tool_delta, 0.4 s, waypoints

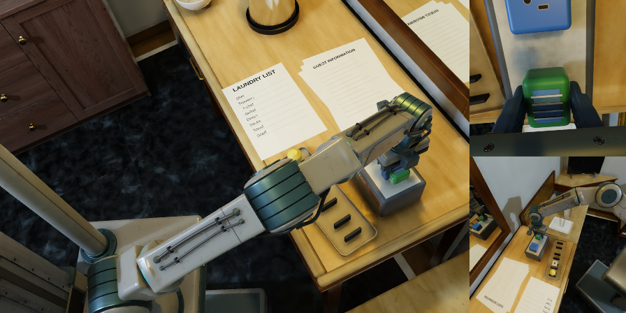R 208 1023 542, 0 100 0, 92 0 40, 43. Camera 1152, -15 85 51, 99 17 0

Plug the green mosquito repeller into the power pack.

R500500504501500498490
